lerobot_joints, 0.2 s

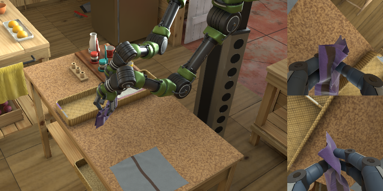R joints -42 49 68 -34 -102 -113, 604 182 172, -4 10 -99, -81 57 9, 0, tips 0 -5 142, 12 5 144, -12 6 145. L joints 15 34 91 35 -89 137, 700 304 171, 16 -5 -99, 77 -61 16, 0, tips 0 4 142, 12 -6 144, -12 -7 145. Torso joints 562. Base. Camera 986 1447 1183, -31 -73 -61, -93 36 3
{"right_j1.pos": -41.6, "right_j2.pos": 48.7, "right_j3.pos": 67.5, "right_j4.pos": -33.9, "right_j5.pos": -101.6, "right_j6.pos": -113.1, "right_grip.pos": 0, "right_thumb_x.pos": 0.0, "right_thumb_y.pos": -5.2, "right_thumb_z.pos": 141.8, "right_index_x.pos": 11.5, "right_index_y.pos": 5.5, "right_index_z.pos": 144.3, "right_middle_x.pos": -11.5, "right_middle_y.pos": 6.4, "right_middle_z.pos": 144.6, "left_j1.pos": 14.5, "left_j2.pos": 34.5, "left_j3.pos": 90.9, "left_j4.pos": 35.2, "left_j5.pos": -88.8, "left_j6.pos": 137.2, "left_grip.pos": 0, "left_thumb_x.pos": 0.0, "left_thumb_y.pos": 4.2, "left_thumb_z.pos": 141.5, "left_index_x.pos": 11.5, "left_index_y.pos": -6.3, "left_index_z.pos": 144.1, "left_middle_x.pos": -11.5, "left_middle_y.pos": -6.7, "left_middle_z.pos": 144.6, "t1.pos": 561.8, "forward.pos": 0.0, "left.pos": 0.0, "turn_left.pos": 0.0}

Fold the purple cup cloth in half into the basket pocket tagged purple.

{"right_j1.pos": -41.6, "right_j2.pos": 48.9, "right_j3.pos": 68.1, "right_j4.pos": -33.9, "right_j5.pos": -102.2, "right_j6.pos": -113.5, "right_grip.pos": 0, "right_thumb_x.pos": 0.0, "right_thumb_y.pos": 6.4, "right_thumb_z.pos": 136.2, "right_index_x.pos": 11.5, "right_index_y.pos": -4.9, "right_index_z.pos": 139.6, "right_middle_x.pos": -11.5, "right_middle_y.pos": -5.4, "right_middle_z.pos": 139.3, "left_j1.pos": 14.4, "left_j2.pos": 34.8, "left_j3.pos": 91.3, "left_j4.pos": 35.0, "left_j5.pos": -89.4, "left_j6.pos": 137.7, "left_grip.pos": 0, "left_thumb_x.pos": 0.0, "left_thumb_y.pos": -7.7, "left_thumb_z.pos": 135.3, "left_index_x.pos": 11.5, "left_index_y.pos": 3.3, "left_index_z.pos": 139.8, "left_middle_x.pos": -11.5, "left_middle_y.pos": 3.8, "left_middle_z.pos": 140.0, "t1.pos": 538.3, "forward.pos": -0.1, "left.pos": 0.0, "turn_left.pos": 0.0}
